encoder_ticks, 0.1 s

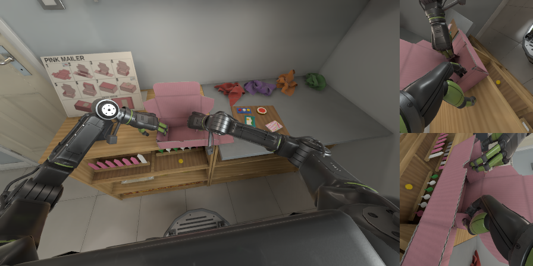R joints 49 34 -66 109 24 -58 -8, 530 -65 41, 59 -22 -78, 38 93 2, 0, tips 14 44 121, 20 57 124, 6 54 122, -10 43 56, -22 42 51. L joints 45 38 -40 96 78 -76 -59, 499 144 55, 26 0 -97, 2 100 0, 64, tips 15 -13 125, 24 -92 125, 6 -91 125, -10 -40 63, -22 -39 57. Torso joints 360. Base. Head -8 52. Camera 93 -11 542, 61 -9 -79, -14 -99 0
2604,2430,1302,3289,2319,1385,1954,0,14,44,121,20,57,124,6,54,122,-10,43,56,-22,42,51,2555,2480,1595,3143,2940,1184,1381,64,15,-13,125,24,-92,125,6,-91,125,-10,-40,63,-22,-39,57,360,0,0,2048,1956,2639

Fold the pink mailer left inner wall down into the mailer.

2597,2428,1294,3273,2322,1393,1950,0,21,76,101,20,39,116,5,39,114,-10,44,55,-21,41,51,2566,2466,1579,3138,2922,1177,1383,60,15,-13,125,24,-88,125,6,-89,125,-10,-40,64,-21,-39,57,360,0,0,2048,1956,2638
